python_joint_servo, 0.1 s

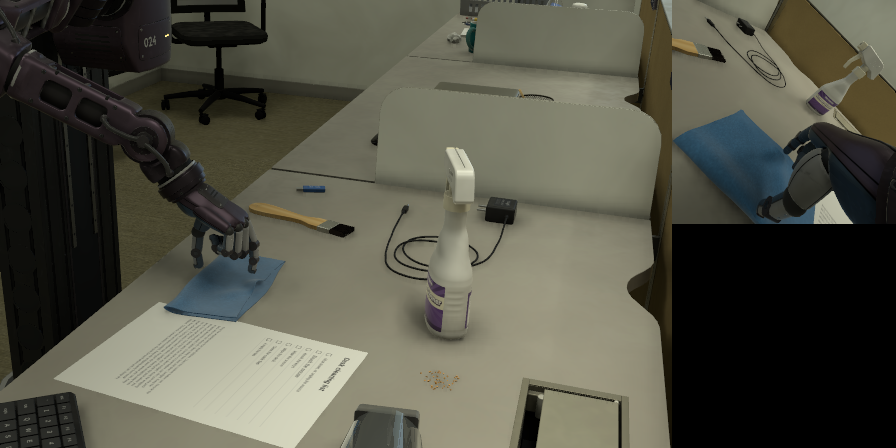R joints 53 89 -80 103 73 -27 14, 426 -407 36, 0 1 -100, 99 15 0, 42, tips 13 2 104, 13 76 105, 5 37 62, -8 34 56, -18 32 50. Torso joints 590. Camera 868 -1409 541, -25 89 -38, 96 29 4
arm.servo_j([0.923, 1.547, -1.396, 1.799, 1.279, -0.479, 0.246])
arm.gripper.move(0.042)
arm.move_thumb(0.013, 0.002, 0.104)
arm.move_index(0.013, 0.076, 0.105)
arm.move_middle(0.005, 0.037, 0.062)
arm.move_ring(-0.008, 0.034, 0.056)
arm.move_little(-0.018, 0.032, 0.050)
torso.move(0.590)

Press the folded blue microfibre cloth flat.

arm.servo_j([0.891, 1.513, -1.416, 1.755, 1.250, -0.423, 0.258])
arm.move_index(0.013, 0.077, 0.105)
arm.move_little(-0.017, 0.032, 0.050)
